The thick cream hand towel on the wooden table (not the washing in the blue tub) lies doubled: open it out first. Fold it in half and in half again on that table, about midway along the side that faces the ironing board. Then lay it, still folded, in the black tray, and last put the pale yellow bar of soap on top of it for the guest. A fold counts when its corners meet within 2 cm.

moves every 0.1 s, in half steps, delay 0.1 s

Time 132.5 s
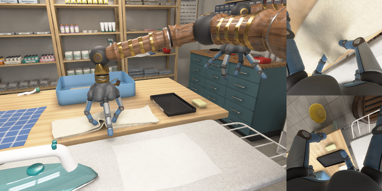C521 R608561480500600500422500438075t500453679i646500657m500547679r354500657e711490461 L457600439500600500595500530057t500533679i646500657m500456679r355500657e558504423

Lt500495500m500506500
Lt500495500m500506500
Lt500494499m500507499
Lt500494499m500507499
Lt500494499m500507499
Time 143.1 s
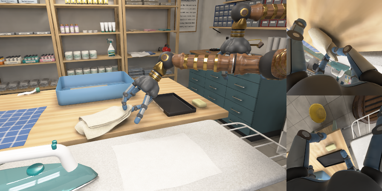C521 R608561480500600500422500438075t500453679i646500657m500547679r354500657e711490461 L483593452439576480573564524006t500501674i616500677m500476678r384500677e617535414

hold
hold
L498498497
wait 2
L499498498
hold
Lt500491493i502500499m500526484r498500499
L502496499t500508500i514500492m500511492r486500493
L504494499t500531506i517500491m500493499r474500484
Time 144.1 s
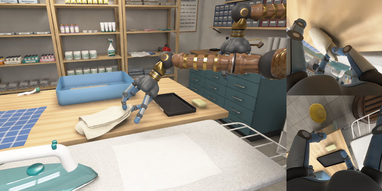C521 R608561480500600500422500438075t500453679i646500657m500547679r354500657e711490461 L483593452439577480573564524006t500501674i616500677m500476678r384500677e617535415

L504494499t500532505i522500486m500486501r478500486
L504494499t500527503i519500487m500481504r484500489
L504494499i514500489m500489503r491500493
L504496499t500504500
L504496499
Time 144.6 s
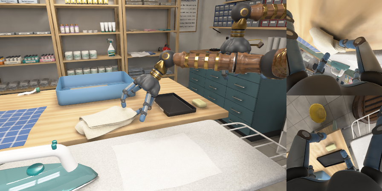C521 R608561480500600500422500438075t500453679i646500657m500547679r354500657e711490461 L485592453439577480573564524055t500537679i643500660m500463679r356500660e618535414

L503494498i501500499
L503494498m500501500
L508486501502500493500
L518470504507500482500
L524460505508500474500e483422523
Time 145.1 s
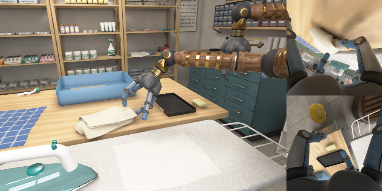C521 R608561480500600500422500438075t500453679i646500657m500547679r354500657e711490461 L486590454440578480574563524055t500537679i646500657m500463679r354500658e619533415

L522458503510502470500e474412525
L510460500508508471500e469418521
L495464494505514474500e456424521
L483470488502520473500
L473474481502526476500
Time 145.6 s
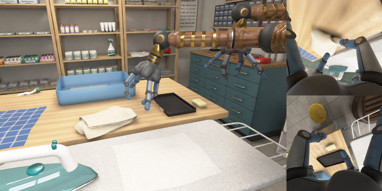C521 R609561480500600500422500438075t500453679i646500657m500547679r354500657e711490461 L491580455461591489589540522055t500537679i646500657m500463679r354500658e614510420

L466476478500528477500
L464476479500528477500
L464478479501528479500
L466478478501528479500e420454508
L466478478500528477500e415454504
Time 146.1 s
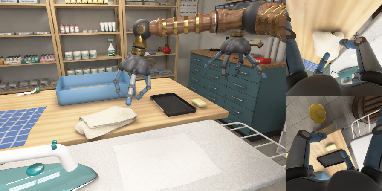C521 R608561480500600500422500438075t500453679i646500657m500547679r354500657e711490461 L483574450480598497598520497055t500537679i646500657m500463679r354500658e597495423

L464476479501528479500
L464482479501528482500
L464488479499530486500
L464496479498532491500
L464500479499534496500e452496496
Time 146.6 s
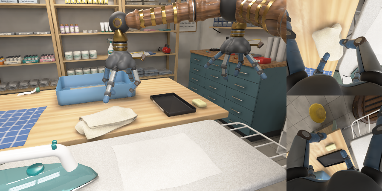C521 R608561480500600500422500438075t500453679i646500657m500547679r354500657e711490461 L474569445498600500595502469055t500537679i646500657m500463679r354500658e577485423

L464504479502534499500e455498497
L464506479502534499500e459502496
L466508478500536500500e460508497
L463506478501536502500e460510497
L464506479501534502500e462506496
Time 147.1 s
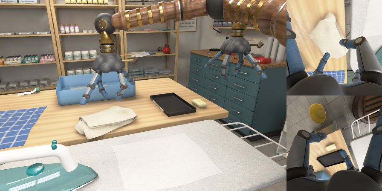C521 R608560480500600500422500438075t500453679i646500657m500547679r354500657e711490461 L464571440501600500579500439055t500537679i646500657m500463679r354500658e566484422

L466506478500534500500e461506495
L466506478500534500500e462506493
L464506479501534502500e462508493
L464504479501534502500e462508493
L467504480498534501500e462508493
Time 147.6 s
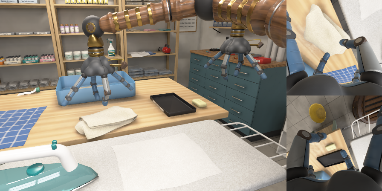C521 R608561480500600500422500438075t500453679i646500657m500547679r354500657e711490461 L454573435500600500554500416055t500537679i646500657m500463679r354500658e556484421

L473506481498528501500
L479504486500520500500
L488500491501512502500
L498498497501506502500
hold
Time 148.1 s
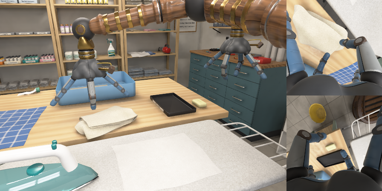C521 R608561480500600500422500438075t500453679i646500657m500547679r354500657e711490461 L446575431500600500532500405055t500537679i646500657m500463679r354500658e549485419

hold
hold
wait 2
L503498498
hold
hold
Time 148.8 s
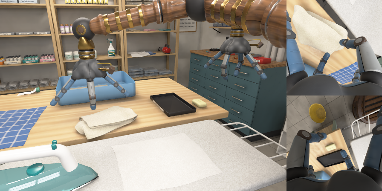C521 R608561480500600500422500438075t500453679i646500657m500547679r354500657e711490461 L447575431500600500531500405055t500537679i646500657m500463679r354500658e549485419

hold
L502518493499504498500
L503538490497510500500
L504550489497512500500e492532503
L504550489496512498500e491532502
L504542489497510500500e491528502
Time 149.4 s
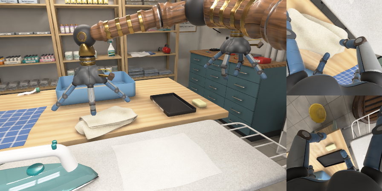C521 R608561480500600500422500438075t500453679i646500657m500547679r354500657e711490461 L447582430501600498525498403055t500537679i646500657m500463679r354500658e548489420

L502534493498508501500
L501530494
L502528496
L503526498500500500500
L502522499
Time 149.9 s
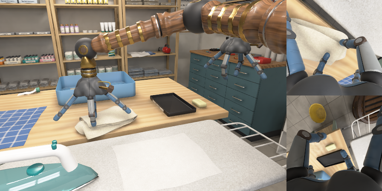C521 R608560480500600500422500438075t500453679i646500657m500547679r354500657e711490461 L447592428501600496520496402055t500537679i646500657m500463679r354500658e547495420

L502512499
Lm500499500
hold
hold
L502500499
Lt500497500m500501500
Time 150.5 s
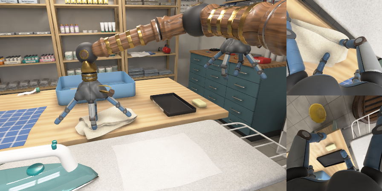C521 R608561480500600500422500438075t500453679i646500657m500547679r354500657e711490461 L447596428501600496520496402055t500537679i646500657m500463679r354500658e547497421

L500498500497500500500t500496499i499500501m500504499
L501496502493500498500t500498499i499500500m500501500
L501498502t500497499m500502499
L501500502497500500500t500491496i496500503m500513495r503500502
L501498502t500483492i495500504m500523489r506500505
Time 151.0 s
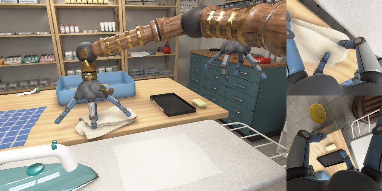C521 R608561480500600500422500438075t500453679i646500657m500547679r354500657e711490461 L447596429502600493520493402048t500533678i644500658m500466678r354500658e546498420

L501498502497500500500t500480490i493500505m500528485r508500507
L501498502i492500506m500521489r508500506
L500498503t500492497i492500506m500511495r508500506
L498498501497500500500i493500505m500505499r508500506e492500496
L500498500t500494499i492500505m500506498r508500505e490506497
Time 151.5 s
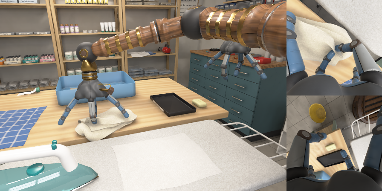C521 R608561480500600500422500438075t500453679i646500657m500547679r354500657e711490461 L447596430502600491520491402004t500515670i634500666m500491666r365500667e546499420

L501498502t500490497i492500505m500509497r508500505e492512499
L501498502497500500500t500488497i492500504m500511497r507500504e496512498
L501496504t500488496i494500504r507500504e489512498
L501498502497500500500t500487495i494500503m500512496r507500504e489512498
L501498502494500499500t500488496i495500503m500510497r506500503e490512497
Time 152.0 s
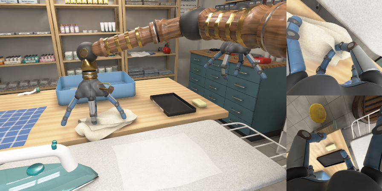C521 R608560480500600500422500438075t500453679i646500657m500547679r354500657e711490461 L447596431503599489520488403002t500513675i624500672m500492670r376500673e545500420

L500498503t500492498i494500503m500506500r504500502
L500498500497500500500t500494498i495500503m500503501r503500501
L502498499t500496498i495500503m500501501r503500501
Lt500497498i498500501m500500501r502500500
Lt500496498i505500498m500501500r496500498
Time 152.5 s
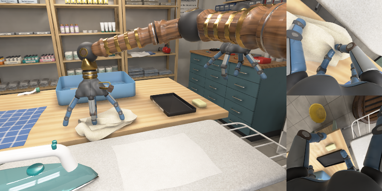C521 R608560480500600500422500438075t500453679i646500657m500547679r354500657e711490461 L447596432503599485520485403004t500513678i617500676m500490675r383500677e544501420

Lt500489494i508500496m500510494r492500496
Lt500482489i507500497m500520486r494500497
Lt500480487i499500500m500523483r500499500
Li496500502r504500502
Li494500503m500523484r506500503
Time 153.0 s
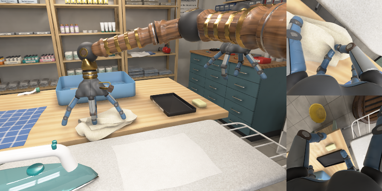C521 R608561480500600500422500438075t500453679i646500657m500547679r354500657e711490461 L447596432503599485520485403002t500512677i622500674m500491675r378500674e544501420

Li496500502
Li497500502r504500502
Li498500501
hold
Li499500500
L502496499
L503478500503498500500
L504454502506496501500
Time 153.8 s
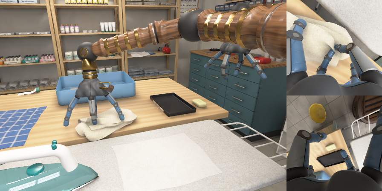C521 R608561480500600500422500438075t500453679i646500657m500547679r354500657e711490461 L447595432503599486520485403001t500512677i616500677m500491675r384500677e545500420

L505432506507494502500e504462499
L506420508507494502500e510452497
L507414510510494503500e510452497
L506412508510492503500e509454496
L506412508508492501500e505456494
